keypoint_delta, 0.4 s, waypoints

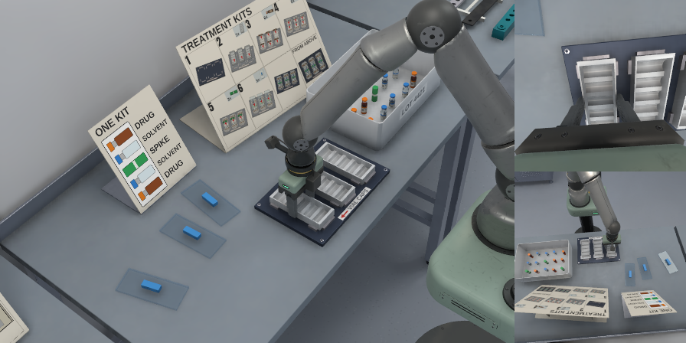R 29 1278 1116, 0 100 0, 62 0 78, 57. Camera 1312, -4 72 69, 100 6 0

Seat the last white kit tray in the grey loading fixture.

R500503500492500490508500510
